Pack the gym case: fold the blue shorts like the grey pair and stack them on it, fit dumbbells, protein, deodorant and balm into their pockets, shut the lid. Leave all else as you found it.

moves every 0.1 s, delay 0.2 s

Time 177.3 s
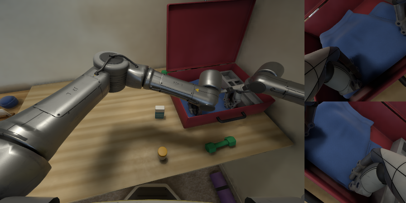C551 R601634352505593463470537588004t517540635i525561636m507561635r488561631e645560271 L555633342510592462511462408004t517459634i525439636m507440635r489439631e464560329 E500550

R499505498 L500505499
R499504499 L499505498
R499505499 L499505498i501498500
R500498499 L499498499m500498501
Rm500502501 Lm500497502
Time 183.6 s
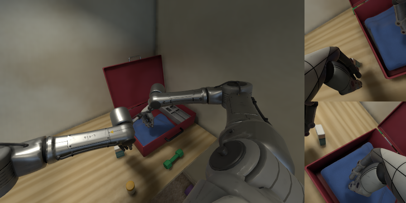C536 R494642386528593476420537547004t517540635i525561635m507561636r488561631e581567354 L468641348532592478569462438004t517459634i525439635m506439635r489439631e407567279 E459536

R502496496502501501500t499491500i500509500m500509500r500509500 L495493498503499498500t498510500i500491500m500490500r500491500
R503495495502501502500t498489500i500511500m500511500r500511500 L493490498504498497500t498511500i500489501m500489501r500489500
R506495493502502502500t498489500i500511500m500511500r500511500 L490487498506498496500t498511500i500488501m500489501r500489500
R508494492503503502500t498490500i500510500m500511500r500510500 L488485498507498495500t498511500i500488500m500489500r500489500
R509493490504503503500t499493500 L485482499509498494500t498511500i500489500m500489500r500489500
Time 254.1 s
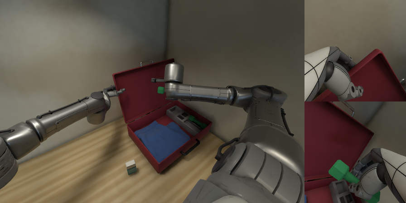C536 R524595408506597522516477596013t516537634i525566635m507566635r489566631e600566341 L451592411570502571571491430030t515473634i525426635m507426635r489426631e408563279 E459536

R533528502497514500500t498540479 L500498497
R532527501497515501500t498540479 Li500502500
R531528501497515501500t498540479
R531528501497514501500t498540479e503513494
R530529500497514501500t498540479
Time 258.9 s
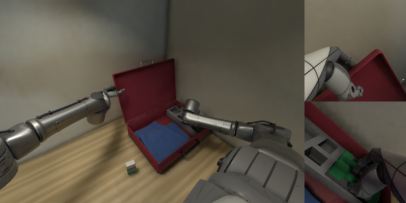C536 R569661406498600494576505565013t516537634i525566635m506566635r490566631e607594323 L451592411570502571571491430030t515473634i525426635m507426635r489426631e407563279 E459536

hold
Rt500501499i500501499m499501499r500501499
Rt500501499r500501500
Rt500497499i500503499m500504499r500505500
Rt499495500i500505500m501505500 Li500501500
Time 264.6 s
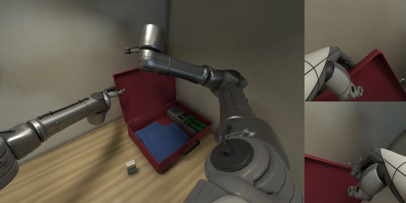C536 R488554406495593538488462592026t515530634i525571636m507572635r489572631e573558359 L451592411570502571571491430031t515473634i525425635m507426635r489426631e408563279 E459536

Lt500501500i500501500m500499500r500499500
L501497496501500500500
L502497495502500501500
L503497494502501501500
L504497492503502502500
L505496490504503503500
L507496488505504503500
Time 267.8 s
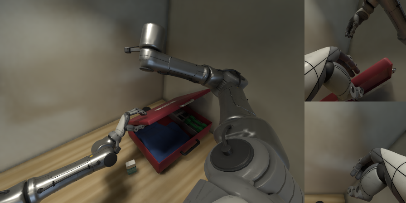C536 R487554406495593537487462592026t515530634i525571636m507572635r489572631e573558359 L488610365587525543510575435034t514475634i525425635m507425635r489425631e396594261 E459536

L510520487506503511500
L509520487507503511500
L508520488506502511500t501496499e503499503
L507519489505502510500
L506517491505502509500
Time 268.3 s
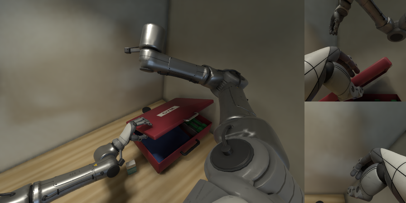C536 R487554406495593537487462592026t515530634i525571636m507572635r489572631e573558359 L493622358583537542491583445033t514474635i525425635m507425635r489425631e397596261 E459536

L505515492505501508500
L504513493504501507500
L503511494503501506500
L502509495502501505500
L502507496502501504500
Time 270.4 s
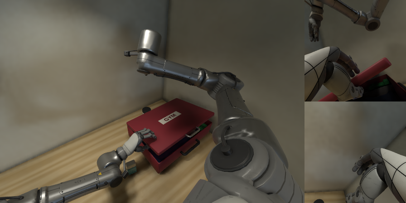C536 R488562414498594534495466594061t512513634i525589636m507589635r489590631e571561360 L497637353574550545470585456033t515474634i525425635m507425635r489425631e399598261 E459536

R500533526496509501500t498490500i500510500m500510500r500510500 L500498498
R500534525496509501500
R501535523496510500500
R500535521496510500500
R499536519496510500500e481514503
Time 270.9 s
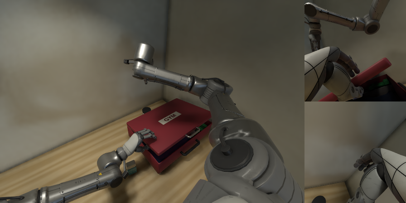C536 R488580428502597525511475596090t510498634i525605636m507604635r489605631e564568361 L497637353574550545470585456033t515474634i525425635m507425635r489425631e399599261 E459536

R498536516496509500500 Le500497504
R497537514496509501500
R497537513496508502500
R497539512496508502500
R497540512496508502500 Lt501496500
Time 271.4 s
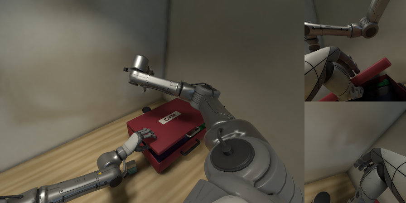C536 R487600438505599515528484595091t510497634i525605636m507605635r489605631e555575362 L497637353574549545470585456033t515474634i525425635m507425635r489425631e399598261 E459536

R497542510496508502500
R499543508496508502500
R499542505496508502500e479514497
R500541503497507502500
R500538501498505501500
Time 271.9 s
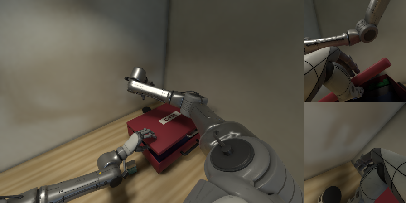C536 R486623444503600506542494591091t510497634i525605636m507605635r489605631e544584360 L497637353574550545470585456033t514474634i525425635m507425635r489425631e399598261 E459536

R500536499
R500531498500501500500
R500526498 Lt501495499
R499520497
R500514497
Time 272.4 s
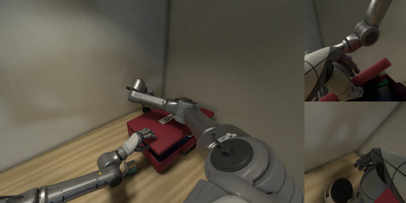C536 R486643445502600502548498588091t510497634i525605636m507605635r489605631e538591358 L497636353574550545470585456033t514474634i525425635m507425635r489425631e399598261 E459536

R500509498
hold
R500500498
hold
hold
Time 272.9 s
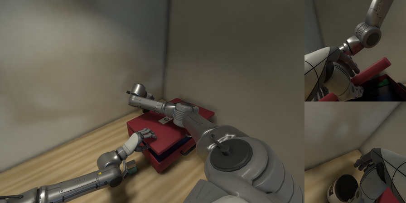C536 R486649445502600502548497588091t510497634i525605636m507605635r489605631e536595356 L497637353574550545470585456032t515473634i525425635m507425635r489425631e399598261 E459536

hold
R501500499 Lt501497500
R501502499
R500506498
R500508498
R501510498500500501500e495501499
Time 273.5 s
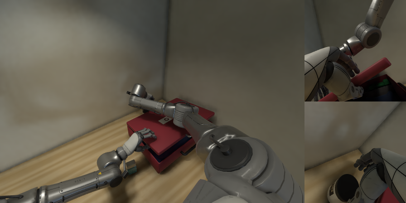C536 R486650445502600502547497588091t510497634i525605636m507605635r489605631e536595356 L497636353574550545470585456033t515474634i525425635m507425635r489425631e399598261 E459536

R500511498
R500511498
R499510497
R499506497
R500503498
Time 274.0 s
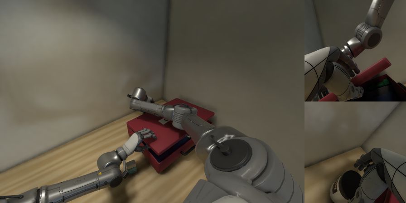C536 R486657445501600502547498588091t510497634i525605636m507605635r489605631e535597355 L497637353574550545470585456033t514474634i525425635m507425635r489425631e399598261 E459536

hold
R500499498
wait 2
Rt500503500i500498500m500497500r500497500
Rt501504500i500497500m500495500r500495500 Lt501495499
Ri500497500r500495500
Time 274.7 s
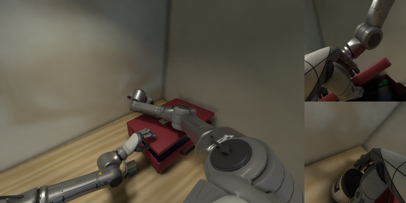C536 R486659445501600502548498588091t510497634i525605636m507605635r489605631e534598355 L497637353574550545470585456033t514474634i525425635m507425635r489425631e399598261 E459536

Rt501504500i500497500m500495500r500495500
Rt501504500i500497500m500495500r500495500
Rt501504500i500497500m500495500r500495500
Rt501504500i500497500m500495500r500495500
Rt501504500i500497500m500495500r500495500 Lt501497500
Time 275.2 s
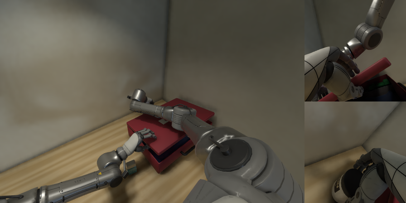C536 R486659445501600502547498588078t511504634i525600636m507597635r489597631e534598355 L497637353574550545470585456032t515473634i525425635m507425635r489425631e399598261 E459536

Rt501504500i500497500m500495500r500495500
Rt501504500i500497500m500495500r500495500
Rt500499500i500497500m500495500r500495500
Rt500499500i500497500m499500500r500495500
Ri500497500r500495500
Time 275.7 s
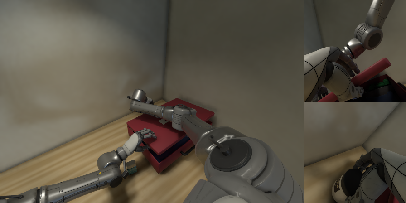C536 R486659445501600502547498588069t512508634i525595636m507591636r489590631e534598355 L497637353574550545470585456033t515474634i525425635m507425635r489425631e399598261 E459536

Ri500497500m500501500r500495500
Ri500496500r500495500
Ri500496500r500495500
Ri500496500r500495500
Ri500496500r500501500
Ri500496500r500501500
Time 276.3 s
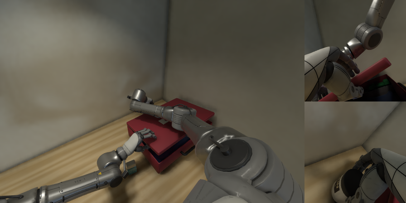C536 R486659445501600502548498588068t511506634i525589636m506591636r489582631e534598355 L497637353574550545470585456033t515474634i525425635m507425635r489425631e399598261 E459536

Ri500499500
Rt501518499i499492499m500495499r500501500
Rt502534496i499484497m500491498
Rt503539494i499479496m500489498
Rt502534494i499480496r500498499
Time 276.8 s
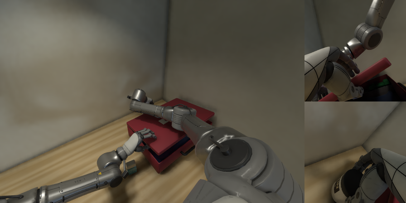C536 R486659445501600502548498588064t512508634i525587636m507590635r489583631e534598355 L497637353574550545470585456033t515474634i525425635m507425635r489425631e399598261 E459536

Rt502534494i498478496m500488498r500494499
Rt502533494r500495499
Rt502532495i498479496
Rt502532495
R501497498t502531495m499489498
R501495499t502531495i497481497 Lt501495499
R500491499t502531495
R500486498t502531495m500490498
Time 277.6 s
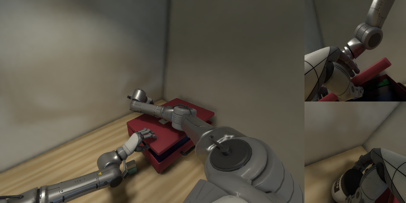C536 R486659444501600502547498588062t512509634i526586635m507589635r489581631e534598355 L497637353574550545470585456033t515474634i525425635m507425635r489425631e399598261 E459536

R500480498t502531495
R500475498t501531495
R500470498t501531495 Lt501497500
R501465498t501531495
R501460498t501531495e505484508
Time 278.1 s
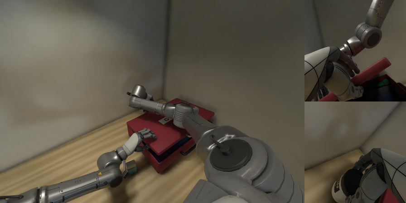C536 R486650445501600502547498588062t512509634i525586635m506589635r488581631e536596356 L497637353574550545470585456032t515473634i525425635m507425635r489425631e399598261 E459536

R501457497500500500500t501531495
R501455497t501531495
R500453498500500500500t501531495
R500454497501498499500t501531495
R499454496502494499500t501531495e505480506
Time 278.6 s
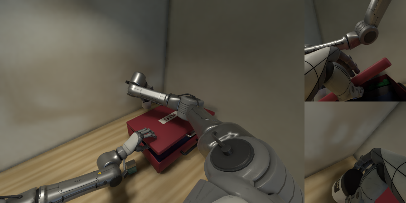C536 R486628444501600503547497588062t512509634i525586635m506589635r488581631e541587359 L497636353574550545470585456033t515474634i525425635m507425635r489425631e399597261 E459536

R497455492503492499500t501531495
R497455489503491499500t501531495
R497456486503491499500t500531495
R497455484503491499500t500531495e510483503
R498455482504491499500t500531495
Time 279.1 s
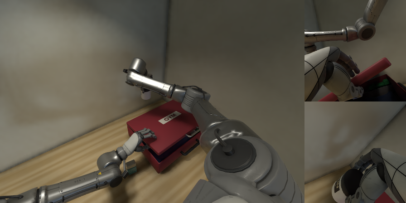C536 R485605442502600508536492593062t512509634i525586635m506589635r488581631e546579362 L497636353574550545470585456033t515474634i525425635m507425635r489425631e399598261 E459536

R498455481504491498500t500531495
R498457480503491498500t500531495 Lt501496499
R497457480503491499500t500531495e507482502
R498457479503491499500t500531495
R499457478504491499500t500531495
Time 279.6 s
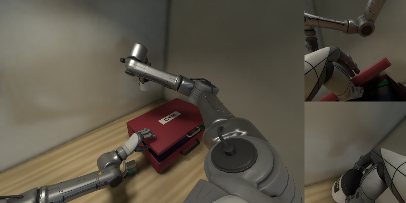C536 R484583433502599516520484597062t512509634i525586635m506589635r488581631e552571363 L497637353574549545470585456032t515474634i525425635m507425635r489425631e399598261 E459536

R500459477504490500500t500531495
R500460476504489500500t500531495
R501460474505489500500t499531495e512484499
R502461472505489500500t499531495
R502464472505490501500t499531495
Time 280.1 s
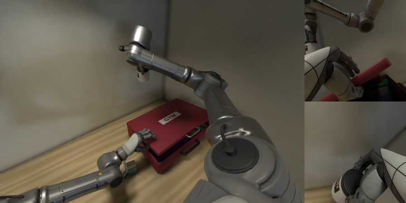C536 R483562422500597524502476597062t512509634i525586635m506589635r488581631e558563363 L497637353574549545470585456032t515474634i525425635m507425635r489425631e399598261 E459536

R501467473504491501500t499531495 Lt501496500
R501472476503492500500t499531495
R501477479503493500500t499531495
R501481482502494500500t499531495e509488498
R502484484502495500500t499531495e513483496
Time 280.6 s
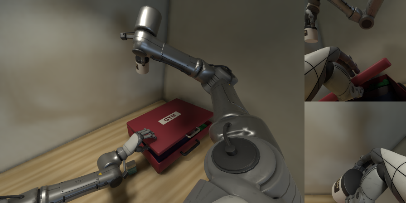C536 R484546409494595532486468594062t512509634i525586635m506589635r488581631e564555362 L497637353574549545470585456033t515474634i525425635m507425635r489425631e399598261 E459536

R502488487t499531495e512483496
R502491491501498501500t499531495
R501495494t499531495
Rt498531495
Rt498531495
